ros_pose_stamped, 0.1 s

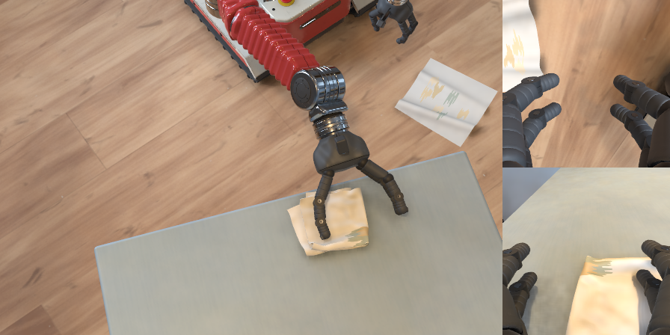R 1004 -494 841, 90 -30 -31, -33 -94 -7, 118, tips 19 -67 147, 18 67 147, -18 67 147, -18 -67 147. L 429 130 172, 0 0 -100, -95 -31 0, 57, tips 18 36 147, 18 -37 147, -18 -37 146, -18 37 146. Camera 1357 -884 2164, -37 20 -91, 58 81 -6
right_pose: {position: {x: 1.0036, y: -0.4937, z: 0.8405}, orientation: {x: 0.796, y: -0.155, z: 0.581, w: 0.072}}
right_gripper: {position: 0.1184}
right_thumb: {thumb_x: 0.0187, thumb_y: -0.0675, thumb_z: 0.1467}
right_index: {index_x: 0.0184, index_y: 0.0669, index_z: 0.1470}
right_middle: {middle_x: -0.0184, middle_y: 0.0668, middle_z: 0.1469}
right_ring: {ring_x: -0.0184, ring_y: -0.0672, ring_z: 0.1467}
left_pose: {position: {x: 0.4293, y: 0.1299, z: 0.1718}, orientation: {x: 0.810, y: -0.586, z: -0.001, w: 0.001}}
left_gripper: {position: 0.0567}
left_thumb: {thumb_x: 0.0184, thumb_y: 0.0361, thumb_z: 0.1465}
left_index: {index_x: 0.0184, index_y: -0.0366, index_z: 0.1468}
left_middle: {middle_x: -0.0184, middle_y: -0.0368, middle_z: 0.1464}
left_ring: {ring_x: -0.0184, ring_y: 0.0367, ring_z: 0.1463}

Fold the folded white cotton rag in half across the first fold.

right_pose: {position: {x: 0.9994, y: -0.5070, z: 0.8399}, orientation: {x: 0.793, y: -0.168, z: 0.579, w: 0.082}}
right_gripper: {position: 0.1185}
right_thumb: {thumb_x: 0.0187, thumb_y: -0.0674, thumb_z: 0.1468}
right_index: {index_x: 0.0184, index_y: 0.0667, index_z: 0.1473}
right_middle: {middle_x: -0.0184, middle_y: 0.0666, middle_z: 0.1471}
right_ring: {ring_x: -0.0184, ring_y: -0.0666, ring_z: 0.1468}
left_pose: {position: {x: 0.4292, y: 0.1298, z: 0.1717}, orientation: {x: 0.810, y: -0.586, z: -0.001, w: 0.001}}
left_gripper: {position: 0.0571}
left_thumb: {thumb_x: 0.0184, thumb_y: 0.0369, thumb_z: 0.1459}
left_index: {index_x: 0.0184, index_y: -0.0367, index_z: 0.1467}
left_middle: {middle_x: -0.0184, middle_y: -0.0362, middle_z: 0.1466}
left_ring: {ring_x: -0.0184, ring_y: 0.0361, ring_z: 0.1467}
